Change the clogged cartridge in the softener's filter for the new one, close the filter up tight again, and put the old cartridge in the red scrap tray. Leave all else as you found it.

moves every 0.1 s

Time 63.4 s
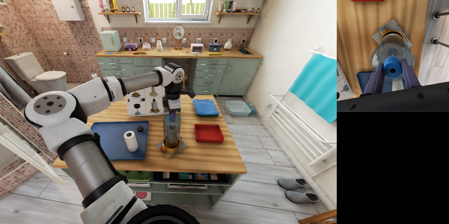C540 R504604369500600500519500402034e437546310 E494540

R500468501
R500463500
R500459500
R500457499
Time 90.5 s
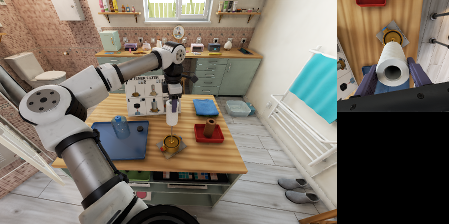C540 R504587369500600500518500402057e438543309 E494540

R500522500
R500527500
R500532501
R500534501e495517505
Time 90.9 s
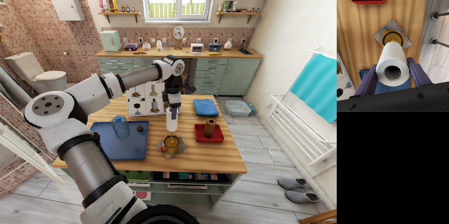C540 R504600369500600500518500402057e436547310 E494540

R500534500
R500533499
R500533500
R500530500
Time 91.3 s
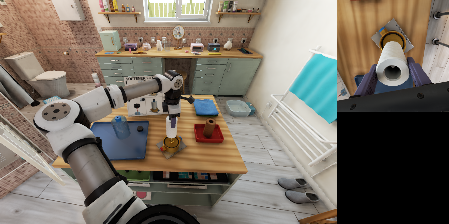C540 R504612369500600500518500402057e435554311 E494540

R500527500
R500522499
R500518500
R500514500
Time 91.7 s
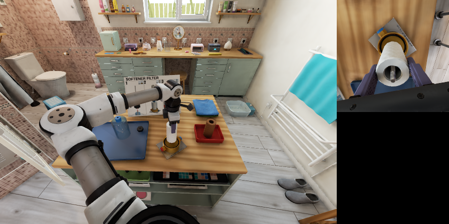C540 R504623369500600500518500402057e434558312 E494540

R500511500
R500508500
R500506500
R500506500
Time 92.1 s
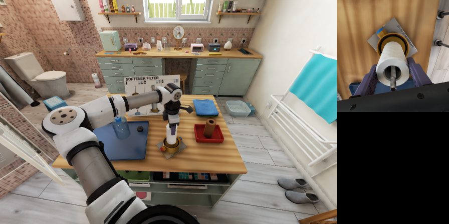C540 R504626369500600500518500402057e434560313 E494540

R500506499
R500505500
R500504500
R500504500
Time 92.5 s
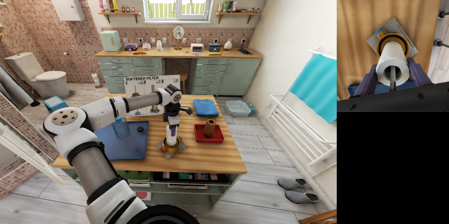C540 R504629369500600500518500402057e434561313 E494540

R500504500
hold
hold
R500501500
R500502500
R500503500
R500504500
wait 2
R500503500
R500502500500500500518
R500501500
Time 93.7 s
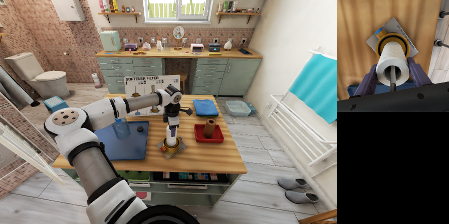C540 R504629369500600500518500402057e434562313 E494540

hold
hold
hold
hold
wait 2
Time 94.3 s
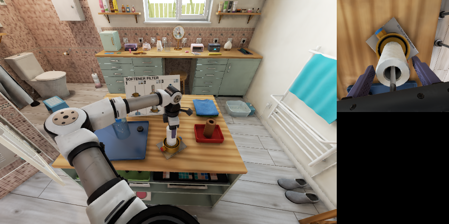C540 R504630369500600500518500402075e434562313 E494540

R500495500
R500488500e500497499
R500477500
R500468501
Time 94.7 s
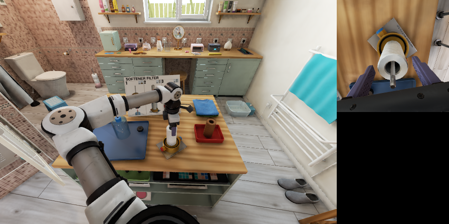C540 R504623369500600500518500402075e434560313 E494540

R500458501
R499453502500499501503
R491454503
R481460505500500500496e497487490
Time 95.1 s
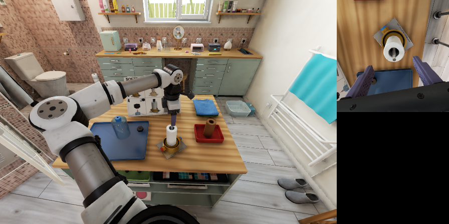C540 R502605370499600500519500402078e435551311 E494540

R467477508
R458493511500500500490
R452503514
R451506513500500500492
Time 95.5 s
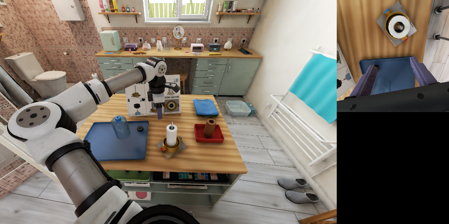C540 R488601374500600500519500402068e430551305 E494540

R451506513
R451506513
R451506513
R452507513500500500495
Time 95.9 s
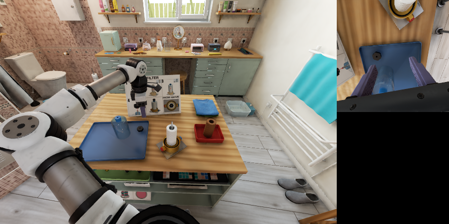C540 R468603379500600500519500402065e425554300 E494540

R452506513
R452505513500500501497
R451505513
R450505514500500501497e498510502
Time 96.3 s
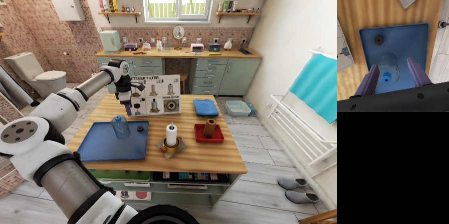C540 R448606385500600500519500402057e424556298 E494540

R450506514
R453508513500500500497
R460518511
R469529509
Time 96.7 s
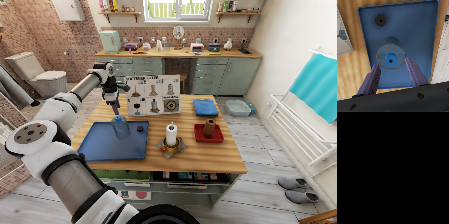C540 R429610390501600499519499402051e424561301 E494540

R483536506
R494536502
R499528500
R500519499
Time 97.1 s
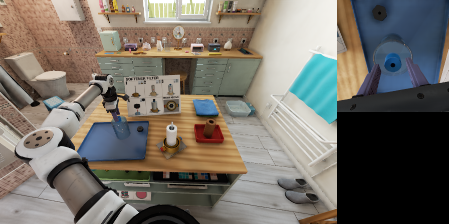C540 R424625391500600500519500402051e423568301 E494540

R501512500
R501509500
R500506500
R500504500
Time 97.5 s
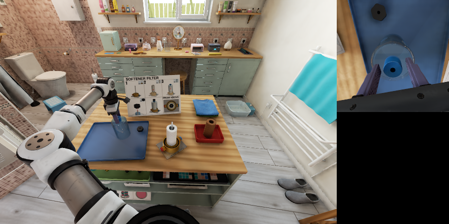C540 R424628391500600500519500402051e422570301 E494540

R500502500
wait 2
R500500500500500500460
R500500500500500500460
R500500500500500500460
hold
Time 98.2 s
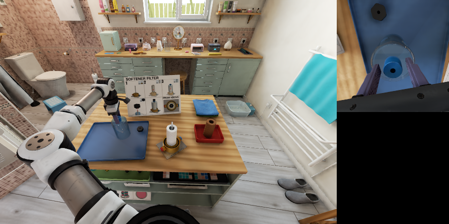C540 R424628391500600500519500402046e422570301 E494540

hold
R500500500500500500462
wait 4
R500497500
R500492500
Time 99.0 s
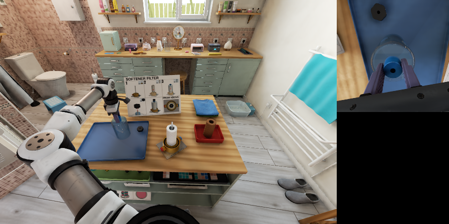C540 R424628391500600500519500402034e422570301 E494540

R500484500
R501476500
R501466500
R501460500
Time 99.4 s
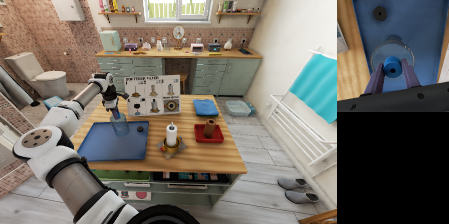C540 R424619391500600500519500402034e423566301 E494540

R500456500
R501456500
R507457498
R514460496
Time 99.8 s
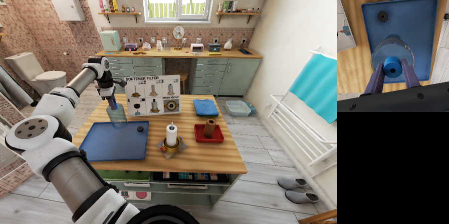C540 R425602391500600500519500402034e426557302 E494540

R523465494
R529471492
R532474491
R533474491
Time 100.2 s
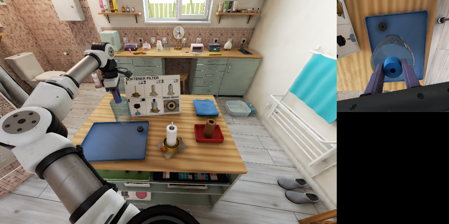C540 R436589388500600500519500402034e427550300 E494540

R534474491
R535474490
R534475490
R534474491e507488501
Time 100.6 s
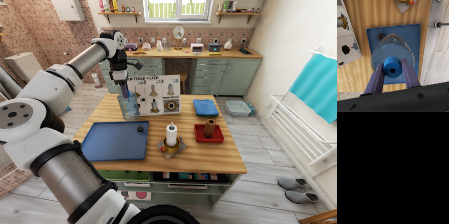C540 R450579384500600500519500402034e429544299 E494540

R534475491
R535475491
R537479490
R539484490
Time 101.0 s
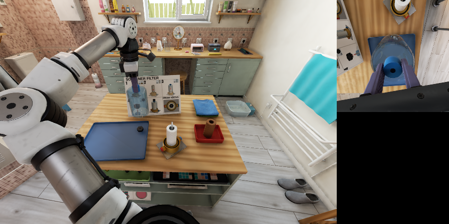C540 R465570380500600500519500402034e433539300 E494540

R540491489
R541495489
R542497489
R542498489
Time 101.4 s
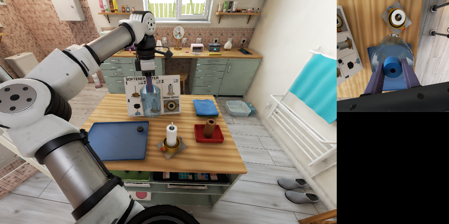C540 R481567376500600500519500402034e437535302 E494540

R542498488
R540498488e511496508
R539501489
R535506490
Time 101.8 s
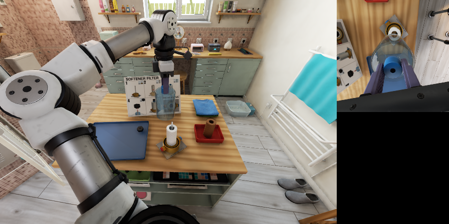C540 R498567371500600500519500402034e441533305 E494540

R524514493
R510519497
R502517499
R500512500
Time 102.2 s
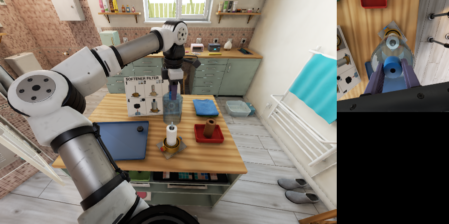C540 R504573369500600500519500402034e442534307 E494540

R500508500
R500508500
R499513500
R499519500
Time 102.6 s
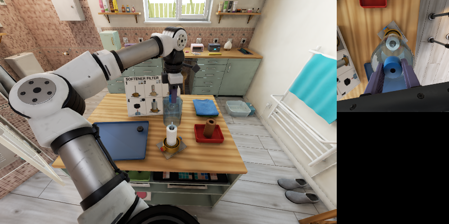C540 R504577369500600500519500402034e441536307 E494540

R500525500
R500528500
R500530500
R500530500e494515504
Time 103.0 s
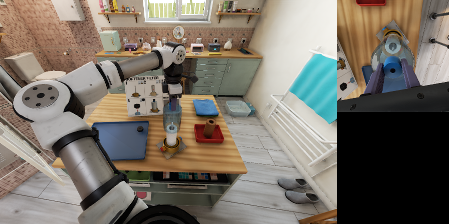C540 R504587369500600500519500402034e439540308 E494540

R500530500
R500530500
R500528499
R500523500
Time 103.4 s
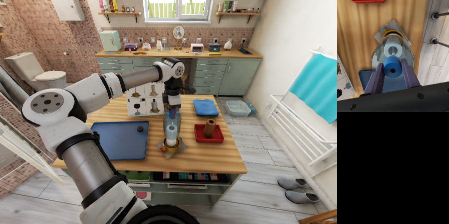C540 R504600369500600500519500402034e437546309 E494540

R500516500
R500510500
R500504499
hold
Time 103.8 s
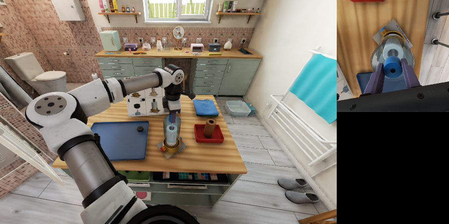C540 R504607369500600500519500402034e436548310 E494540

hold
hold
R500501500
R500502500
R500503500
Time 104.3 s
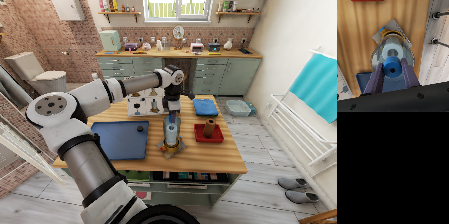C540 R504607369500600500519500402034e436548310 E494540

R500504500
R500505499
R500504500
R500504500
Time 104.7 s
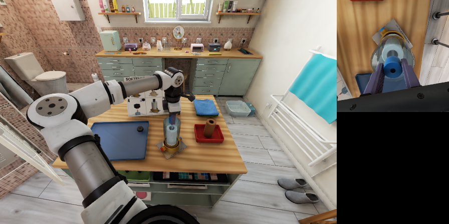C540 R504609369500600500519500402034e436549310 E494540

R500504500
hold
hold
hold
R500501500
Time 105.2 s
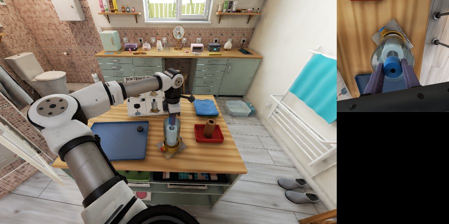C540 R504611369500600500519500402034e436549310 E494540

R500504500
R500507500
R500509500
R500509500
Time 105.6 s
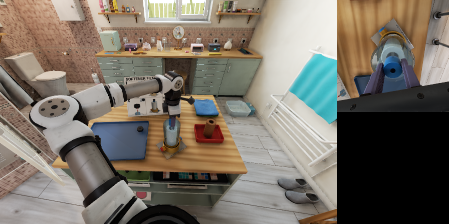C540 R504613369500600500519500402034e435550311 E494540

R500509500
R500508500
R500507500
R500506500
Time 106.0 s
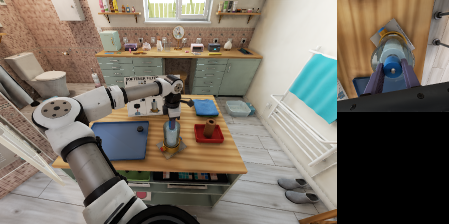C540 R504617369500600500519500402034e435552311 E494540

R500505499
R500504499
R500503500
R500503501
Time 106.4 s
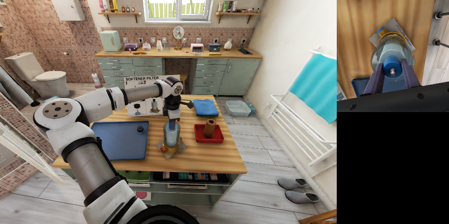C540 R504619369500600500519500402034e435553311 E494540

R500503500
R500502500
R501502500
R501503500
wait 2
R500501500
R500501500500500500519
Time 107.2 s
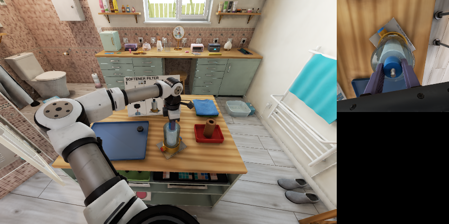C540 R504620369500600500519500402034e435553312 E494540

R500500500
hold
hold
hold
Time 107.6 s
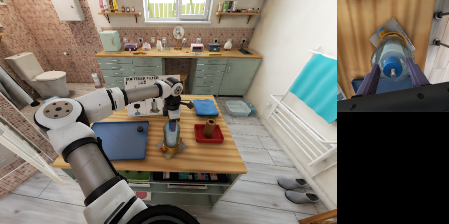C540 R504620369500600500519500402053e435553311 E494540

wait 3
R500495500
R500488500
R500477500e501493497
R499469500500500500504
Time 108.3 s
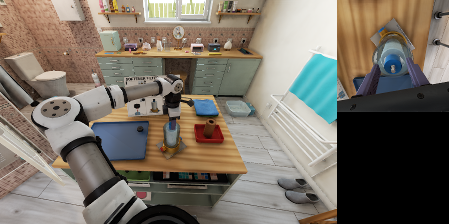C540 R504616369500600500519500402053e435551311 E494540

R493463504
R485463509
R474477515
R465493521500500500504
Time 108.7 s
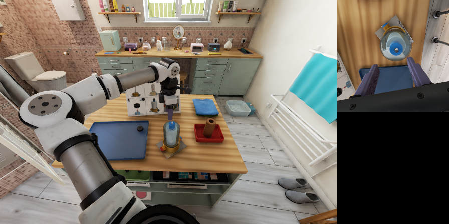C540 R499601372500600500519500402057e435546308 E494540

R459505524
R458509525
R459509524
R459509524
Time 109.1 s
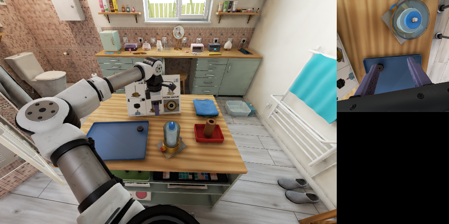C540 R482604382500600500519500402058e432550307 E494540

R458508524500500501503
R458509524
R460514523501500500496
R464519521501500500500
